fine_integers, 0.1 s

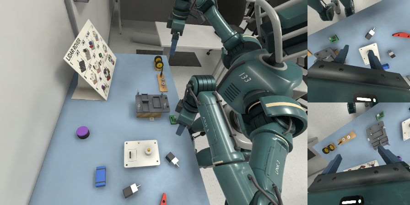R 402 -110 333, 0 0 -100, 0 100 0, 110. L 315 221 196, 0 0 -100, 33 94 0, 59. Base. Camera 436 550 675, 0 -66 -75, -98 -14 12
40182,-11038,33335,22,31409,18,11000,31477,22054,19553,-5234,-30949,37,5885,0,0,0

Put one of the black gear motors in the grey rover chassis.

40193,-11036,33314,23,31412,5,11000,31535,24602,14853,-7246,-30539,34,4585,2,1,0
